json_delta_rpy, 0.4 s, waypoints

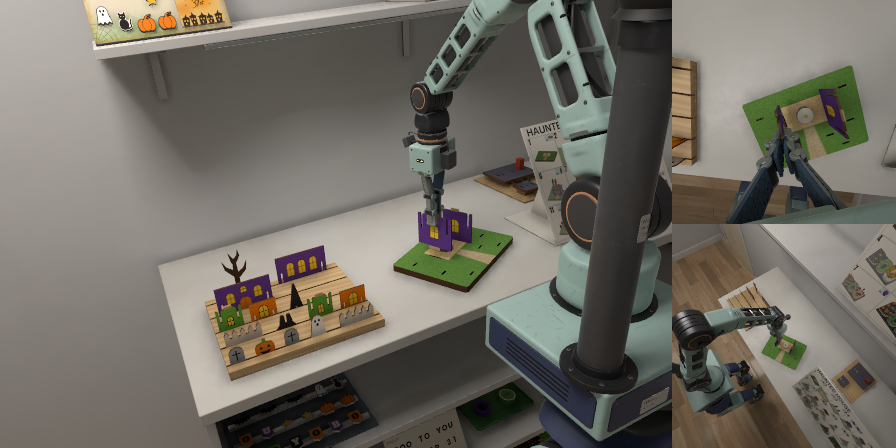R 480 1 124, -1 0 -100, 38 -92 0, 3. Base. Camera -417 605 650, 83 -33 -44, -41 -91 -10

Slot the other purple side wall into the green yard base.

{"arm": {"position": {"x": -0.3, "y": -2.0, "z": -11.7}, "rotation": {"roll": 0.0, "pitch": 0.0, "yaw": 4.5}, "grip": 0.00}, "base": {"forward": 0.0, "left": -0.5, "turn_left": 0.0}}
